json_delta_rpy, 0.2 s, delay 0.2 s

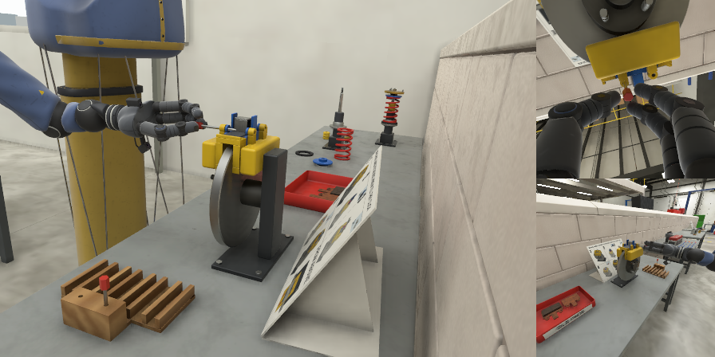R 711 -303 300, 94 35 5, -34 89 30, 13, tips 0 -19 176, 15 21 178, -15 13 176. Base. Camera 1347 -891 463, -56 77 -31, 80 60 6

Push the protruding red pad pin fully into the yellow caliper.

{"arm": {"position": {"x": -4.4, "y": -1.5, "z": -0.3}, "grip": 0.10}}
